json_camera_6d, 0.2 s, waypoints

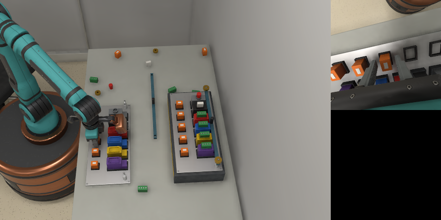R -300 127 1523, 0 59 81, -6 -81 59, 42. Camera 1338, 0 -59 -81
{"arm": {"position": [-0.300, 0.127, 1.523], "rotation": [-0.998, 0.050, -0.041, -0.064, -0.807, 0.586], "gripper": 0.042}}

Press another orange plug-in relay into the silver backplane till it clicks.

{"arm": {"position": [-0.299, 0.113, 1.510], "rotation": [-0.998, 0.054, -0.042, -0.069, -0.804, 0.591], "gripper": 0.042}}
